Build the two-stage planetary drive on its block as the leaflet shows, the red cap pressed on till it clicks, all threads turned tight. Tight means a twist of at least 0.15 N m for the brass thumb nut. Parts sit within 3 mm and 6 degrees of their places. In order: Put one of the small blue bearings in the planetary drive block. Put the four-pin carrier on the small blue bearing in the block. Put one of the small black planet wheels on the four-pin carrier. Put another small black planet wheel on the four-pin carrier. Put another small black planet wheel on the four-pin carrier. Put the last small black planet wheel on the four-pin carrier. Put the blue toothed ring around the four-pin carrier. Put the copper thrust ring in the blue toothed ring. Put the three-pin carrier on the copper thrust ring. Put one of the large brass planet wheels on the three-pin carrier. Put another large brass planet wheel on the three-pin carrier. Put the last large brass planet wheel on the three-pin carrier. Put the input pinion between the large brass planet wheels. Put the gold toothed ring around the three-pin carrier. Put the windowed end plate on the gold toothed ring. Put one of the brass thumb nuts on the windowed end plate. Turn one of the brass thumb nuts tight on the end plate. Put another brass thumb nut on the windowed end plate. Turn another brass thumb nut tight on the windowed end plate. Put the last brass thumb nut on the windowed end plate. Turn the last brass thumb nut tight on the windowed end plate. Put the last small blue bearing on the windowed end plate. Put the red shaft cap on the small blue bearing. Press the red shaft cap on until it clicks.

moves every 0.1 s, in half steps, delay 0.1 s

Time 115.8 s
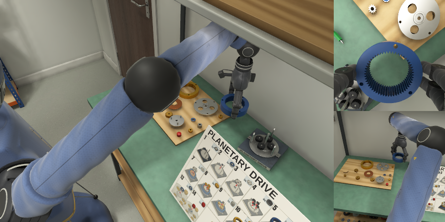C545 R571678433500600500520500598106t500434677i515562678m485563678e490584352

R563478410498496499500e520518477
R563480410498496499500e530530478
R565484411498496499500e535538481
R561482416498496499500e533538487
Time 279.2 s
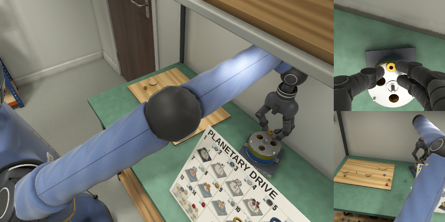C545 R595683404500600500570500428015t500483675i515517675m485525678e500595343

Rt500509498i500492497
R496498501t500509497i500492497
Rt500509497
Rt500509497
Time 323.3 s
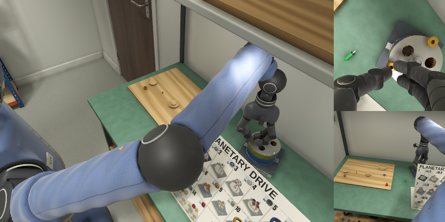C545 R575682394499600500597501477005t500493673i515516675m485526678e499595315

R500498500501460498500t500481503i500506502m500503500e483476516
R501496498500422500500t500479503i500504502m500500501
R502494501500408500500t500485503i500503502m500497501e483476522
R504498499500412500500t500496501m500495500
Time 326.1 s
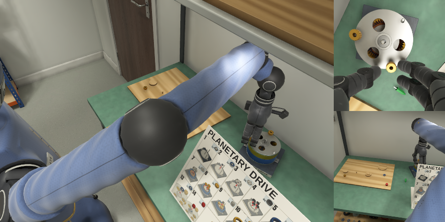C545 R575682397500600500471500404028t500474677i515524678m485525678e492585322

R495498494500404500500e506506495
R497496495500404500500e505506497
R497496495500402500500e504506499
R497496495500402500500e506506500
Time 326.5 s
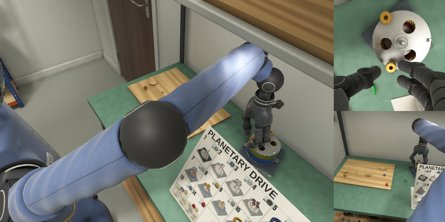C545 R575683396500600500540500408028t500474677i515524678m485525678e491585320

R499496496500404500500e506506500
R499496496500432500500
R499498498500470500500e508508502
R498496501
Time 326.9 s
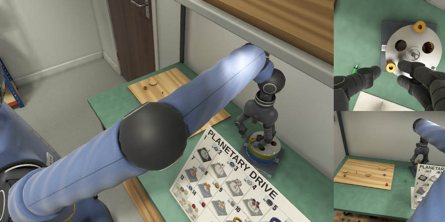C545 R575683395500600500583500444028t500474677i515524678m485525678e491585320

hold
R496496501498500499500t500504500i500497500
Rt500510498i500491497
Rt500510498
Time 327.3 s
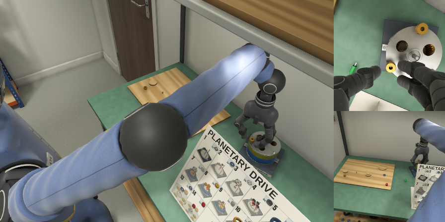C545 R575683395500600500584500445026t500475677i515523678m485525678e491585320

Rt500510497i500491497
Rt500509498i500491497
Rt500509498i500492497
Rt500508498i500492496
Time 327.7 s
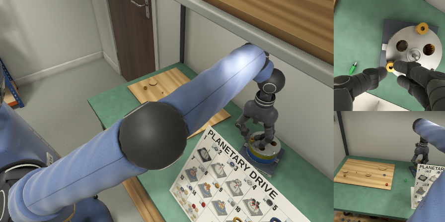C545 R575683395500600500584500445010t500488674i515515675m485525678e491585320

Rt500508498
Rt500507498
Rt500507499
hold
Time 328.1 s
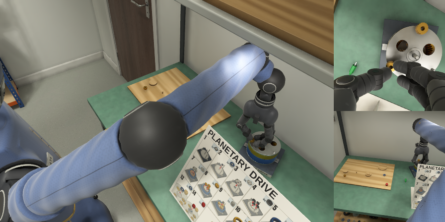C545 R575682395500600500584500445004t500494673i515516675m485525678e491585320

Rt500507499i500491496
Rt500508497
hold
R499500502500530500500
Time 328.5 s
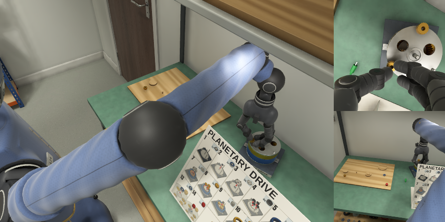C545 R575682395500600500584500445003t500495674i515517675m485525678e491585320

R499500504501570498500
R498500506501594498500
R500500506501602498500
R500500506500602500500
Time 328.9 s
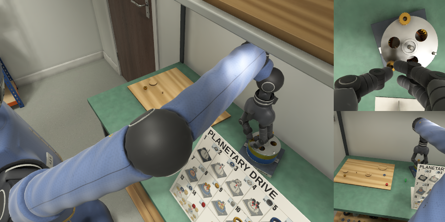C545 R574682396500600500539500408003t500495674i515516675m485525678e495590318

R502500507500602500500
R502500507500604500500e521526500
R503500505501604498500
R503500503500602500500e515520505
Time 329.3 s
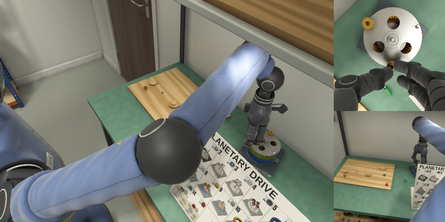C545 R575682398500600500467500406003t500495674i515516675m485525678e499594317

R504500501500602500500e510512509
R504500501500604500500e507508511
R504502499500604500500e508508509
R504502499500602500500e508506509
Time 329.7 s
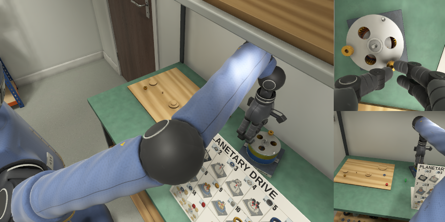C545 R577682398500600501412500452003t500495674i515516675m485525678e500595318

R503502497498602499500e508506509
R503500497498604499500e506508506
R502500494500604500500e505508504
R502500494500604500500e506508502
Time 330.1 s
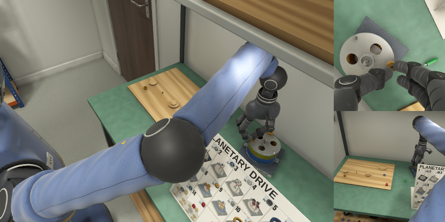C545 R578682398500600500403500524003t500495674i515516675m485525678e500595319

R500500494500602500500e506508502
R500500494500602500500e506506502
R498500493500600500500e504506499
R496500493500600500500e504506499
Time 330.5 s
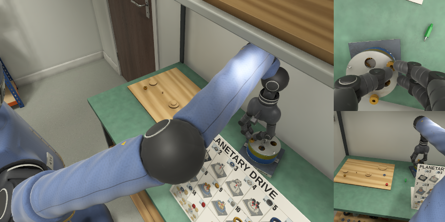C545 R579682396500600500444500583003t500495674i515516675m485525678e500595319

R495500494500600500500e505508497
R494500494502598501500e505506497
R493502496502598501500e503506497
R493502496500598500500e505508497
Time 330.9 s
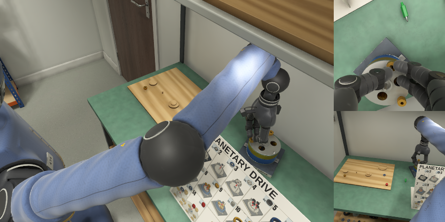C545 R578682395500600500511500599003t500495674i515516675m485525678e499595317

R492500498500598500500e506508495
R492500498502598501500e506506495
R492500500502598501500e504506495
R491500502500598500500e503506497
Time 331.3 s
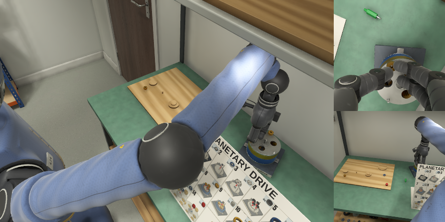C545 R577682394500600500573500569003t500495674i515516675m485525678e499595316

R491500502500600500500e503506497
R491500503500600500500e506508495
R493500504501598498500e506508495
R493500504501594498500e503506497
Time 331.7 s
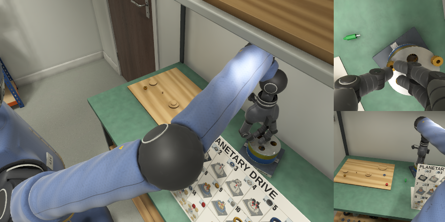C545 R576682394500600499600500504003t500495674i515516675m485525678e499595315

R494500505502562499500
R497500503502526501500
R499500502
hold
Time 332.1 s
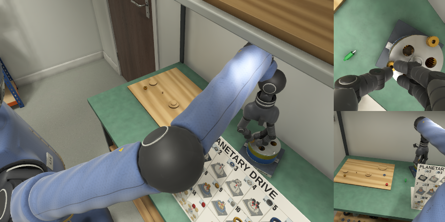C545 R575682394499600500597501477003t500495674i515516675m485525678e499595315

Rt500506497i500493497
Rt500502499i500497499
Rt500499500i500501500m500501500
Rt500498500i500502500m500502500
Rt500496500i500504500m500504500
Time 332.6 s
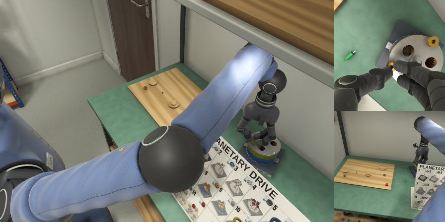C545 R575682394499600500597501477004t500495674i515517675m485526678e499595315

Rt500495500i500505500m500505500
R498500501501496498500t500481502i500508501m500505500e499496504
R500500500499464498500t500477503i500506502m500502500e483474516
R501498498498424499500t500475504i500503502m500498500e477466522
